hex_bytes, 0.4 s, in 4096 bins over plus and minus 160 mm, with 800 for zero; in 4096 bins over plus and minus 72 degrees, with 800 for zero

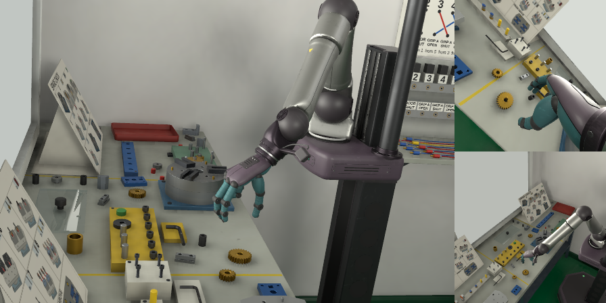R 91 535 1256, 0 100 0, -90 0 -43, 67, tips 15 6 124, 23 88 125, 6 88 125, -10 40 66, -22 39 60. Base. Camera 631, 3 30 95, 99 -11 0

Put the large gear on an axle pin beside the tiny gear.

91A82B9E18008008004B0800800800800800800800800800800800800800800800800800800
